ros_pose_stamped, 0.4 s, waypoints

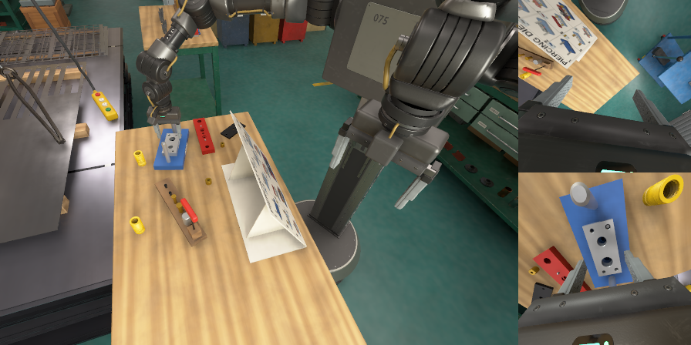R 469 -595 935, 0 0 -100, 72 -70 0, 69. L 511 132 1317, 0 0 -100, 0 100 0, 110. Base. Camera 845 163 1635, -52 -40 -76, -67 74 6
right_pose: {position: {x: 0.4694, y: -0.5953, z: 0.9349}, orientation: {x: 0.921, y: 0.389, z: 0.001, w: 0.002}}
right_gripper: {position: 0.0689}
left_pose: {position: {x: 0.5107, y: 0.1320, z: 1.3173}, orientation: {x: 0.001, y: -1.000, z: 0.000, w: 0.002}}
left_gripper: {position: 0.1100}
base: {forward: 0.0000, left: 0.0000, turn_left: 0.000}

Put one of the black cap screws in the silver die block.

right_pose: {position: {x: 0.4757, y: -0.5884, z: 0.9839}, orientation: {x: 0.918, y: 0.397, z: 0.001, w: 0.002}}
right_gripper: {position: 0.0578}
left_pose: {position: {x: 0.5106, y: 0.1322, z: 1.3174}, orientation: {x: 0.001, y: -1.000, z: 0.000, w: 0.002}}
base: {forward: 0.0000, left: 0.0000, turn_left: -0.001}
